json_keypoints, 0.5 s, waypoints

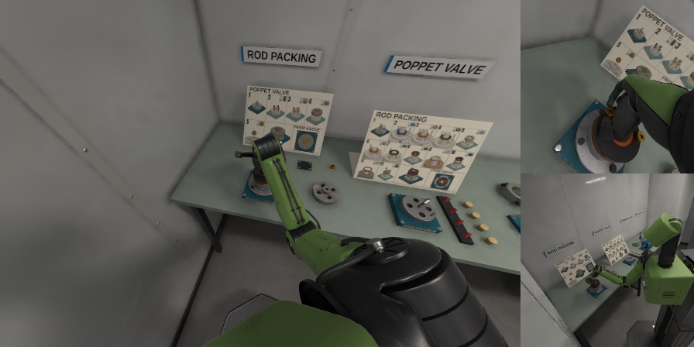R 568 -232 104, 3 10 -99, 90 -44 -2, 12, tips 15 27 108, 19 65 108, 6 44 63, -10 43 56. Base. Head -26 49. Camera 120 -34 629, 59 -29 -75, -44 -90 0
{"arm": {"points": [565.0, -245.0, 223.3, 553.9, -225.4, 104.4, 582.8, -239.5, 103.7], "thumb": [15.3, 27.4, 108.1], "index": [19.4, 65.0, 107.8], "middle": [6.3, 44.2, 63.3], "ring": [-10.4, 42.6, 56.4]}, "base": [0.0, 0.0, 0.000], "head": [-0.451, 0.849]}

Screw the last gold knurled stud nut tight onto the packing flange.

{"arm": {"points": [565.4, -229.5, 225.0, 553.4, -234.4, 104.5, 587.1, -241.2, 106.3], "thumb": [16.3, 26.2, 106.6], "index": [18.4, 67.2, 107.8], "middle": [6.3, 43.9, 73.4], "ring": [-10.4, 40.9, 65.0]}}
